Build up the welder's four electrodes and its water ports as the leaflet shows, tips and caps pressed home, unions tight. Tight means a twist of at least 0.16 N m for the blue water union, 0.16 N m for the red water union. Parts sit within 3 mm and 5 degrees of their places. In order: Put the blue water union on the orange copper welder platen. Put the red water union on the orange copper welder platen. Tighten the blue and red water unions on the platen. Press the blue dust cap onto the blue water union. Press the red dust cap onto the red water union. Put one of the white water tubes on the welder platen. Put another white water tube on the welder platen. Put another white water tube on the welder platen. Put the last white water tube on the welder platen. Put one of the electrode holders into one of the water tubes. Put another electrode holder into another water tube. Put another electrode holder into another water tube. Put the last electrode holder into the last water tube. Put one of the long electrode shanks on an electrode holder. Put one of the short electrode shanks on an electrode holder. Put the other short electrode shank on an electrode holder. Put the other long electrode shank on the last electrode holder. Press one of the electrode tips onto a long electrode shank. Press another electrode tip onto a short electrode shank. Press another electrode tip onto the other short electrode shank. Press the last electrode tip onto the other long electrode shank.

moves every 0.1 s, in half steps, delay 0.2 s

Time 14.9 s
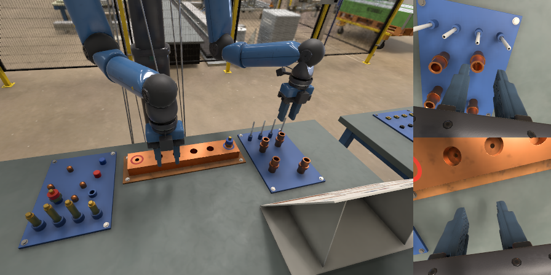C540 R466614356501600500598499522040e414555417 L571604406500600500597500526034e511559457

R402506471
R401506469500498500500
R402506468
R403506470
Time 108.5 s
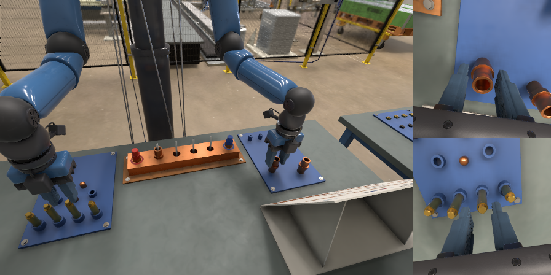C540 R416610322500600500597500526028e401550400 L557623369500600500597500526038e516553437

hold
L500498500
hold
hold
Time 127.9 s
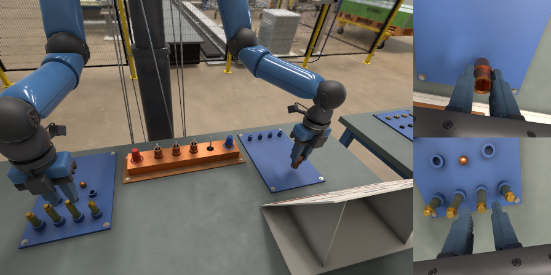C540 R416610322500600500597500526028e401550400 L570616372500600500597500526024e522551436

L398470522
L400474521
L400474521
L398474522
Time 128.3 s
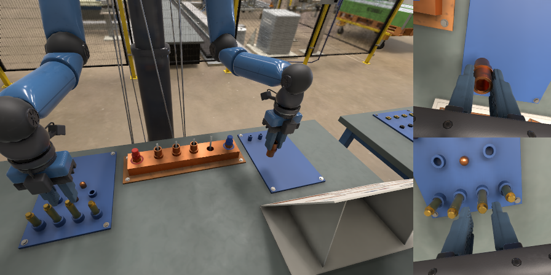C540 R416610322500600500597500526028e401550400 L548609376501600500597499526024e509557447

L398474522
L399472519
L403474519
L411476519
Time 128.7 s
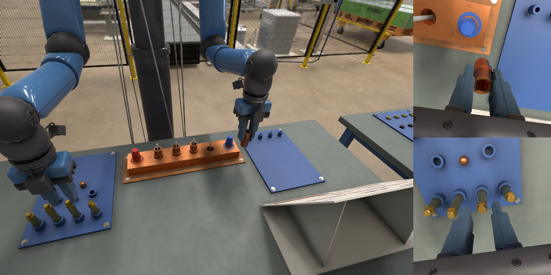C540 R416610322500600500597500526028e401550400 L525603381501600500597499526024e501560456

L432482514
L457488508
L479494505
L494498499
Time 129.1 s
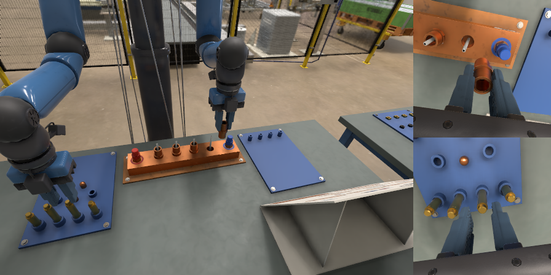C540 R416610322500600500597500526028e401550400 L510599385500600500597500526024e498561461

hold
hold
L482500503
L467500506
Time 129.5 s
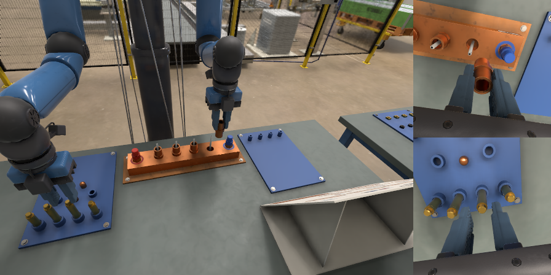C540 R416610322500600500597500526028e401550400 L510599384500600500597500526024e498561461

L469502507
L480504507
L491510504
L498518501
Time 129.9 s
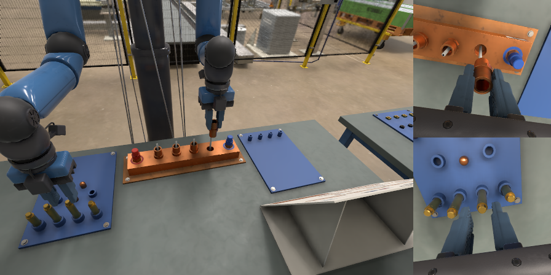C540 R416610322500600500597500526028e401550400 L504600386500600500597500526024e498561463

L500534500
L500548500
L500552500
L500548500497500500500
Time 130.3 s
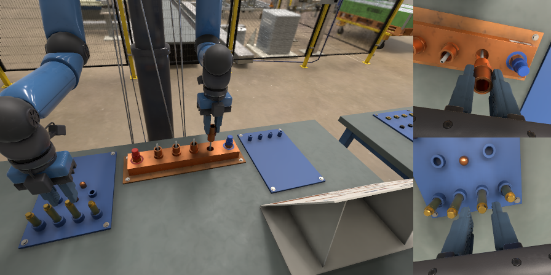C540 R416610322500600500597500526028e401550400 L503608386500600501597500526024e497561464

L501538502
L500530503
L498530501
L500530500
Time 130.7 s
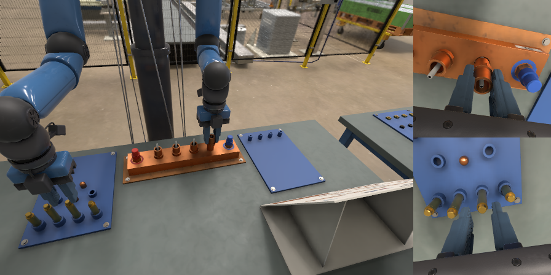C540 R416610322500600500597500526028e401550400 L503617386500600500597500526024e497561466

L502516499
hold
hold
R500516500 L500500500500500500514
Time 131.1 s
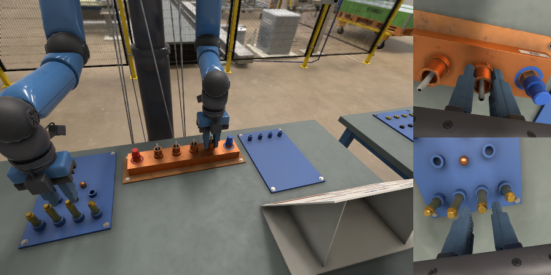C540 R416610322500600500597500526028e401550400 L503621386500600500597500526024e497561466

R500534500 L500500503
R500548500 L496500522
R500556500 L497498544500500500536
R501548502 L506492561
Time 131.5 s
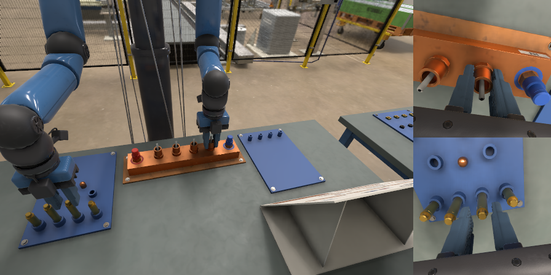C540 R416617322500600501597500526028e401550400 L503622387500600499597500526029e497561468

R500530503498500501479 L524486562
R500514503 L553480544
L580474524
L596470508
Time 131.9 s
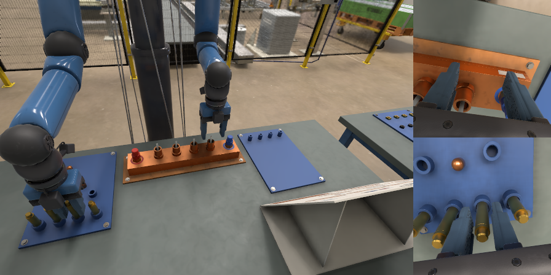C540 R416624322500600500597500526028e401549399 L509619399500600499597500526060e496561478

L605468500
L607468496
L605468497
L603468497
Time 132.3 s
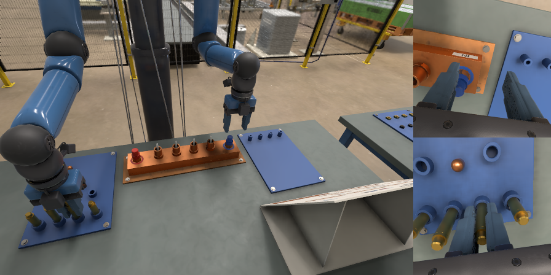C540 R416624322500600500597500526016e401550399 L531612400499600499597501526060e496561472

R500500500 L596470494
L574476494
L548484496
L523492498
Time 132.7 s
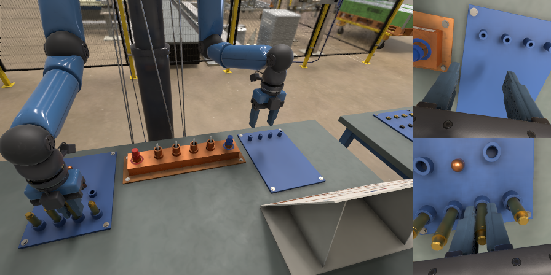C540 R416624322500600500597500526016e401550399 L551606400499600499597501526060e503561462

hold
hold
hold
R500478500
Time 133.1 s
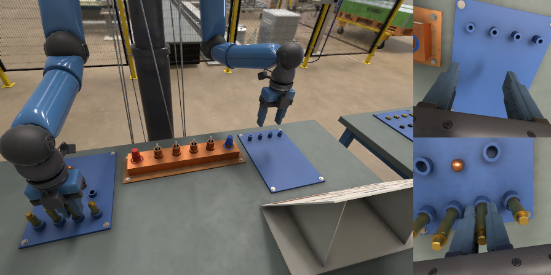C540 R416624322500600500597500526016e401550399 L554605399500600500597500526060e504560461

R503454505
R517446527
R533448555
R552462574
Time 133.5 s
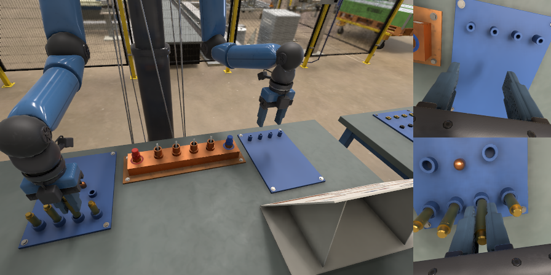C540 R418616324500600500597500526016e401552403 L554605399500600500597500526060e504560461

R568476580502500499500
R580482576
R587484569
R590484562
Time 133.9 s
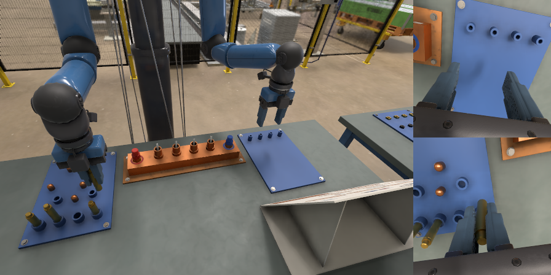C540 R432610341500600500597500526016e403556415 L554605400500600500597500526060e504560461

R593484560
R594484558
R596482560
R596482560
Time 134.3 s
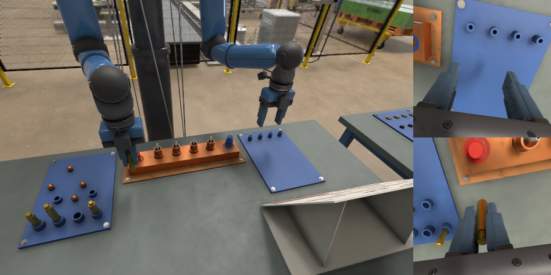C540 R452606354500600500597500526016e408557420 L554605399500600500597500526060e504560460

R594482558
R593482557
R593482557
R596482557
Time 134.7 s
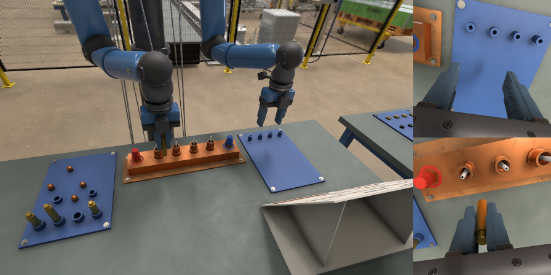C540 R473603367500600500597500526016e415556421 L554605399500600500597500526060e504560461

R594484558
R591486556
R584490551
R564500539
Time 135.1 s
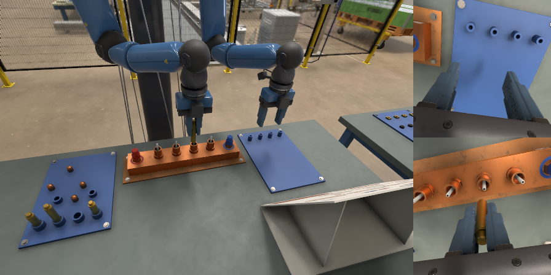C540 R494599380500600500597500526016e426552421 L554605399500600500597500526060e504560461

R539506524
R515504511
R502502503
hold
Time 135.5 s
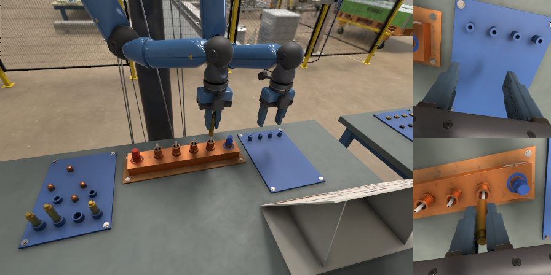C540 R504600386500600500597500526016e433549422 L554605399500600500597500526060e504560461

hold
R500502500
R501508502
R500514500
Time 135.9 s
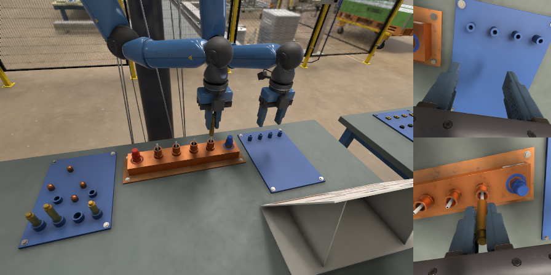C540 R503600386500600500597500526016e432549422 L554605399500600500597500526060e504560461

R498520501
R500522500
R498524501
R500522500
